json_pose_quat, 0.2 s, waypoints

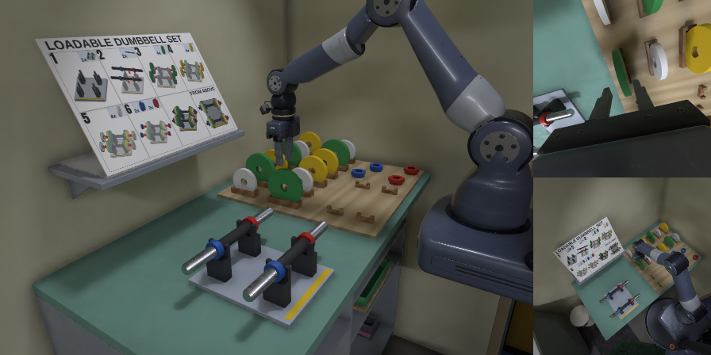R 583 -19 160, 0 0 -100, 0 -100 0, 40. Base. Camera 29 863 517, 53 -76 -37, -83 -56 -3
{"arm": {"position": [0.583, -0.019, 0.160], "rotation": [0.002, -1.000, 0.000, 0.001], "gripper": 0.040}, "base": [0.000, 0.000, 0.000]}

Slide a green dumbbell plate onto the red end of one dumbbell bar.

{"arm": {"position": [0.583, -0.019, 0.148], "rotation": [0.002, -1.000, 0.000, 0.000]}, "base": [0.000, -0.001, -0.001]}
